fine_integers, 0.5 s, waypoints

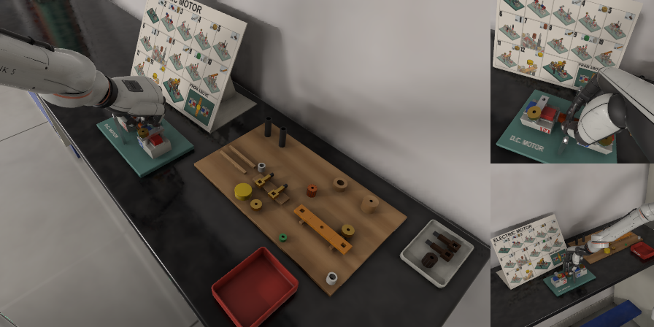R 675 201 68, 14 35 -93, 92 -39 0, 2, tips 22 49 176, 23 81 178, 9 64 89, -14 61 80, -31 60 73. Base. Camera 216 -368 606, 60 33 -73, 47 -88 -1
67503,20102,6778,-24125,-15899,-4673,225,2176,4925,17632,2253,8126,17819,932,6434,8902,-1418,6058,7970,-3121,5952,7256,0,0,0

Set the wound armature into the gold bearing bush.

67552,20085,6678,-24209,-15803,-4671,616,2236,4626,17666,2250,8370,17835,924,6426,8876,-1436,6093,7930,-3029,5899,7285,0,-5,-1
